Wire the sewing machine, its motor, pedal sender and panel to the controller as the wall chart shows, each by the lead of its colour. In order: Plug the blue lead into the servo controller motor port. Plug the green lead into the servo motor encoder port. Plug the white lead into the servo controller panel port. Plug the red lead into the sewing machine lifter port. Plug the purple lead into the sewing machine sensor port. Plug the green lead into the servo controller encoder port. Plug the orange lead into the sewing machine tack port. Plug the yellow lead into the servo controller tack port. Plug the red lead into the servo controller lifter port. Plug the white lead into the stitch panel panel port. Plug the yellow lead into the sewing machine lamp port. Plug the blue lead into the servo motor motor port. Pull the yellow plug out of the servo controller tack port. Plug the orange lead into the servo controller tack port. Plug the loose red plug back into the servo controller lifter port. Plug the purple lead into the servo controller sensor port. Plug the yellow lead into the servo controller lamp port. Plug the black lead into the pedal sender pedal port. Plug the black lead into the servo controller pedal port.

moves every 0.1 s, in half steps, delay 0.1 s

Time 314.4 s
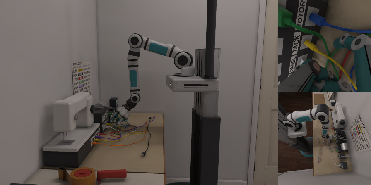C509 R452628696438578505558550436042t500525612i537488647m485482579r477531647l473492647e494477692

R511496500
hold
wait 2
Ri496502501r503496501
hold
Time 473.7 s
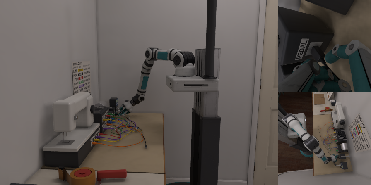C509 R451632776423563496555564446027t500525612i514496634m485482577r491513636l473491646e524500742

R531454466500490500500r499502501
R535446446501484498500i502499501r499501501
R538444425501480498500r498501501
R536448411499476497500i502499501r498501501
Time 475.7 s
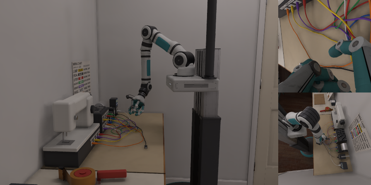C509 R487607678464570439579558520035t500526610i524492639m485482577r484522641l473491646e513461712

R534506395503468497500i502499501
R531508396501468498500i502499501
R531512396501468498500i502499501r499502501
R530514395502470501500i502499501r499502501
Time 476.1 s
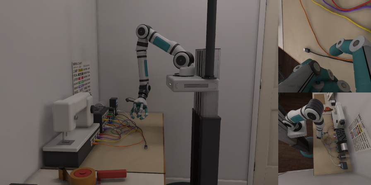C509 R494609655480572433573556539037t500526610i526491640m484482576r483524641l473491646e504462695

R528518394502472501500i502500501r499502501
R530520395503472499500i502500501m500500502r499502501
R531526398503472499500i502500501r499502501
R529532401502474501500i502499501r498502501
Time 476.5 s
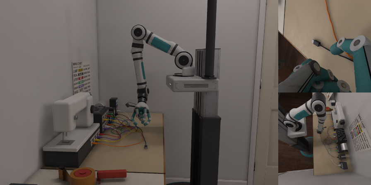C509 R499613635494573432564555554038t500526610i528491641m484482576r482526642l473491646e497465679

R527538411500476500500i502499501
R526542422500480500500i502499501
R521544444500484500500i502499501
R515544463500490500500i502499501
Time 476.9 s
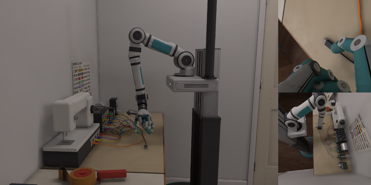C509 R506622614507574434553554566040t500526610i530490642m484482576r480527643l473491646e493475653

R508538482500494500500
R506530492i502500500
R503514499i502500500
R502504501
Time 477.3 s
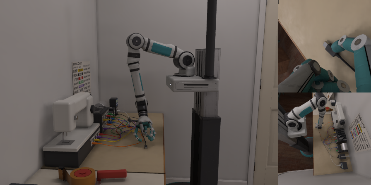C509 R507629610510575434550554568040t500526610i532490643m484482575r480527643l473491646e491481649

Ri500500501
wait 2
Ri501500500
R501496503i501499501
R500496504
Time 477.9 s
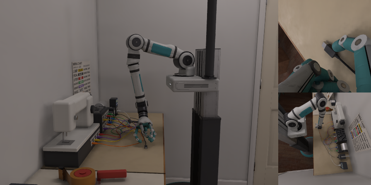C509 R507630609510575434550554568040t500526610i533490644m484482576r480527643l473491646e491482649

hold
Ri501500500
Ri501500500
hold
R502500501i503499502m503501515r497504503
R503500499499496502500
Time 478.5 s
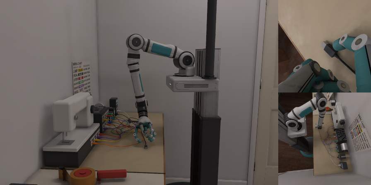C509 R507630610510575434550554568040t500527610i534489645m484482576r480527643l473491646e491482649

R503498497499494502500m503501516
hold
hold
Rm504502514
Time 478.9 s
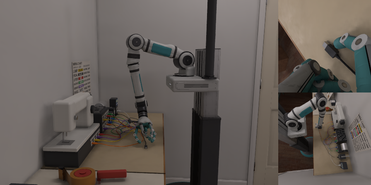C509 R508630609511574434548554569043t500525613i537488647m484481579r477531646l473491646e491482648

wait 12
Rm501500502
hold
hold
Ri499500500m500500502r500499500
hold
Ri498501500m500500502r501499500
Rm500500502r501499500
hold
Ri498501499r501499499
Rr501499499
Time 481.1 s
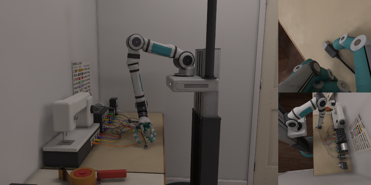C509 R508630609511574434548554569042t500526610i534489646m484481577r479529645l473491646e491482648

hold
Ri498500499r501499499
Rr501499499
Rr501499499
Ri498501499m500500502r501499499
R501502503i490503496m502500509r506492496
R501520503r506492496
R503536503i490503496m502500509r506492496
R504536502i491503495m502500509r506492495
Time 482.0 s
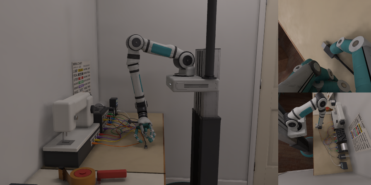C509 R507632609511574434548554569036t500526611i526491642m484481578r484522642l473491646e490484648

R502526501i491503495r506492495
R502518501i491503495m502500510r505492495
R501514503i491503494r505493494
R499510502i492503494r505493494
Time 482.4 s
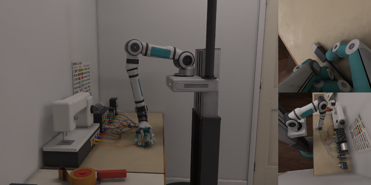C509 R508638609511574434548554569029t500526612i516495637m484481579r490513636l473491646e488491648

R502508501i492503494r505493494
R502504501i492503493m502501509r505494493
R502502501i493503493r505494493
Rr506495494
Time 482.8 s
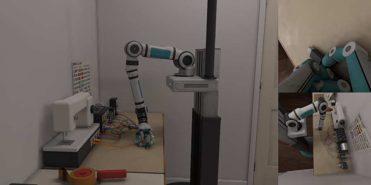C509 R508640609511574434548554569024t500525612i508496631m483480580r494507630l473491646e488493648

Ri494505494
R502494501
R502488501
R502482501i494504495
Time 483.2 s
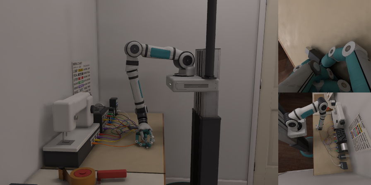C509 R508640609511575434548554569024t500525612i508496630m483480579r494506630l473491646e488492648

R502478501
R502474501
R502474501
R502482501
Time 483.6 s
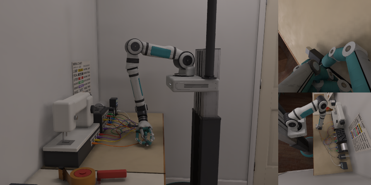C509 R508636609511575434548554569024t500525612i508496631m483480579r494506630l473491646e489488648

hold
hold
hold
R499480506m504502513
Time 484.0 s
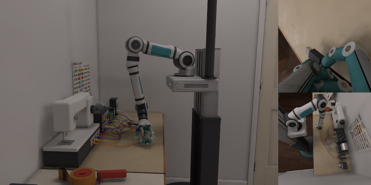C509 R508634609511574434548554569024t500525612i508496631m483480579r494506630l473491646e490486648

R494460513500504500500
R485450524501514498500
R477450536502524496500
R472456547503532497500
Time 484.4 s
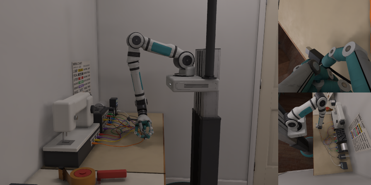C509 R505626612507575434553553566024t500525613i508496631m484480579r494506630l473491646e491479651

R471462555503538497500
R471468555503538497500
R472472553503538497500
R472478553503538497500
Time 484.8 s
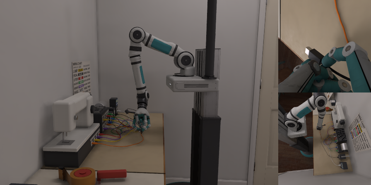C509 R497618625489577437572550548024t500525612i508496631m484480580r494506630l473491646e495469664

R472480553503538497500
R473482551502538496500
R473482549502538496500
R474484548502538496500
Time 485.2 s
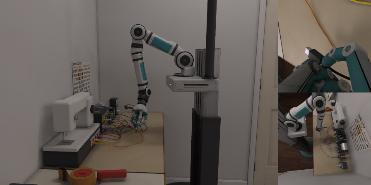C509 R492615634476578442583548530023t500525613i508496631m484480580r494506630l473491646e497465671

R474484548502538496500
R472486549502540496500
R471486550502540496500
R473488549502538496500
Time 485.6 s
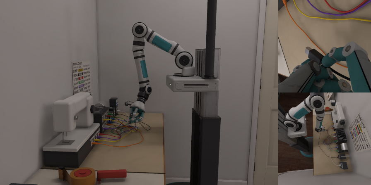C509 R485612645463579452589545505023t500525612i508496631m484481580r494506630l473491646e500461676

R473490549502538496500
R472490549502538496500
R470490548500538496500
R468492551500538496500
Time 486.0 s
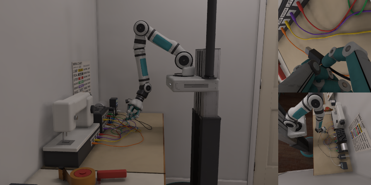C509 R479610656454581464589542480023t500525613i508496631m484481580r494506630l473491646e502458679

R467494553500538496500
R465498554499538497500
R463498553499540497500
R460502554500540496500
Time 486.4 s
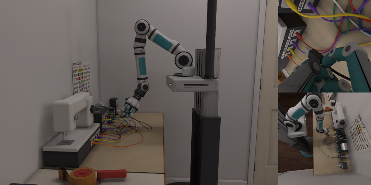C509 R470609669447582479579538452023t500525612i508496631m484481580r494507630l473491646e504456682

R454502554500538496500
R453508551499534497500
R451514546499530497500
R449518536501518498500
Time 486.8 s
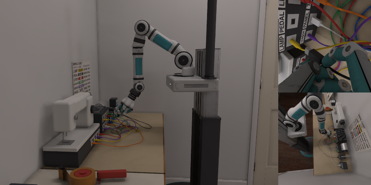C509 R459612680446584491566536433023t500525613i508496631m484481580r494507630l473491646e503458683

R449516525
R462514516500502500500
R474510508
R489504504
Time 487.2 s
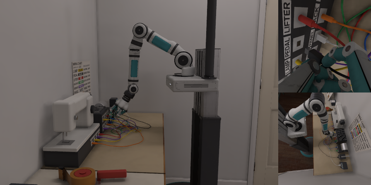C509 R451615684446584493563535431023t500525613i508496631m484481580r494507630l473491646e500462685

R497500501
hold
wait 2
R496500500498500504500
R492500499497500507500
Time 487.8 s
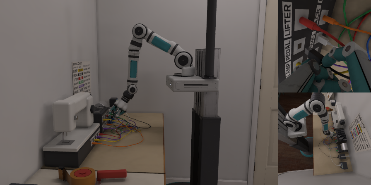C509 R450615684445583493563536431023t500525613i508496631m484481580r494507630l473491646e500463685

R490500498495502506500
R489500500495502506500
R489500500
R489500500
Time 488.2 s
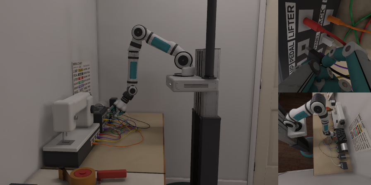C509 R447616683441581491561536430023t500525613i508496631m484481581r494507630l473491646e499465686

R492498499
R493498501
R493496501
R490496502
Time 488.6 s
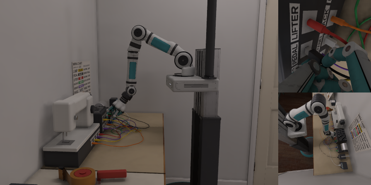C509 R445616683442581491561536430023t500525613i508496631m484481580r494507630l473491646e499465685

R488496501
R488496501
hold
hold
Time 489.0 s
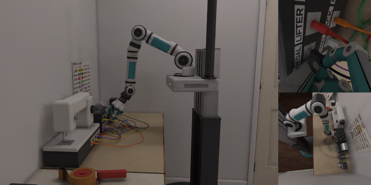C509 R443615683442581491561536430023t500525613i508497631m484481580r495508630l473491646e499465685

hold
R490498502500494515500
R486500502499488526500
R485498504499486530500m504502512
R483494503499486532500
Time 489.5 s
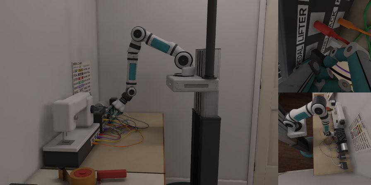C509 R442616683436576488561541432024t500525613i509499631m484481581r495509630l473491646e498468687

R479494504499490526500i491500495
R477494503500494520500i491499495
R479492504m503502513
R479492504499498506500i491499495
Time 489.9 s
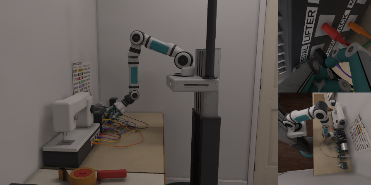C509 R441615684424563483557552436024t500525613i511501631m484481580r495510631l473491646e496474692

R479496502
R480498500
hold
R482496501
